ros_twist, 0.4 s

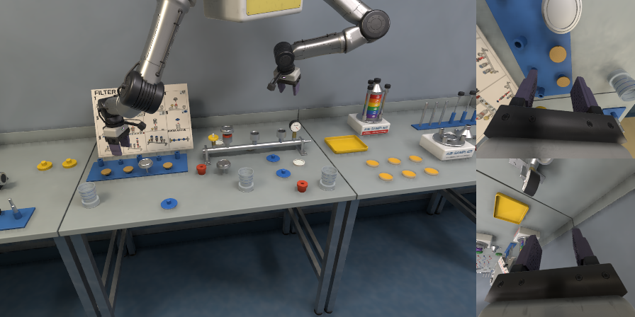R -10 -209 280, 9 -41 -91, 98 21 0, 53. L 319 417 119, -1 0 -100, -58 82 0, 58. Base. Camera -786 846 732, 61 -59 -52, -70 -71 -1

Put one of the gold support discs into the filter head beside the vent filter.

right_twist: {linear: {x: 0.000, y: 0.000, z: 0.000}, angular: {x: 0.00, y: 0.00, z: 0.00}}
right_gripper: {position: 0.053}
left_twist: {linear: {x: 0.068, y: 0.132, z: -0.096}, angular: {x: 0.00, y: 0.00, z: 0.00}}
left_gripper: {position: 0.058}
cmd_vel: {linear: {x: 0.000, y: 0.000}, angular: {z: 0.000}}
